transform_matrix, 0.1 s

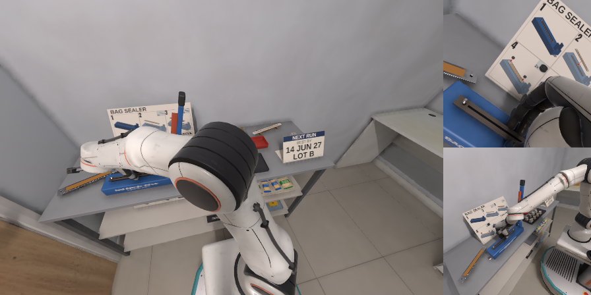R 514 449 871, 0 0 -100, 100 1 0, 15, tips 22 49 176, 34 85 177, 9 85 177, -14 57 89, -30 56 80. Base. Camera 21 141 1447, 71 -15 -69, -20 -98 0
matrix: -0.011 1.000 -0.002 0.514 1.000 0.011 -0.003 0.449 -0.003 -0.002 -1.000 0.871; gripper: 0.015; thumb: 0.022 0.049 0.176; index: 0.034 0.085 0.177; middle: 0.009 0.085 0.177; ring: -0.014 0.057 0.089; little: -0.030 0.056 0.080
base: 0.000 0.000 0.000

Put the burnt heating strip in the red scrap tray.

matrix: -0.011 1.000 -0.001 0.515 1.000 0.011 -0.003 0.449 -0.003 -0.001 -1.000 0.879; gripper: 0.001; thumb: 0.023 0.061 0.172; index: 0.033 0.077 0.175; middle: 0.009 0.081 0.175; ring: -0.014 0.058 0.085; little: -0.029 0.057 0.078
